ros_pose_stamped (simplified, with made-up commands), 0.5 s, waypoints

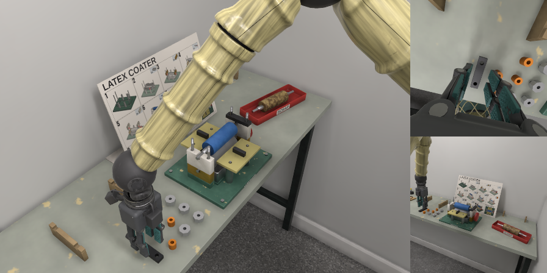R 753 -33 51, 0 0 -100, -27 -96 0, 36. Base. Camera 432 397 792, 29 -72 -63, -93 -37 0
pose: {position: {x: 0.7530, y: -0.0328, z: 0.0510}, orientation: {x: 0.991, y: -0.137, z: 0.000, w: 0.001}}
gripper: {position: 0.0364}
base: {forward: 0.0000, left: 0.0000, turn_left: 0.000}

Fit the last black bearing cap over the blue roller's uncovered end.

pose: {position: {x: 0.7526, y: -0.0323, z: 0.0198}, orientation: {x: 0.991, y: -0.137, z: 0.000, w: 0.001}}
gripper: {position: 0.0342}
base: {forward: -0.0001, left: 0.0000, turn_left: 0.000}
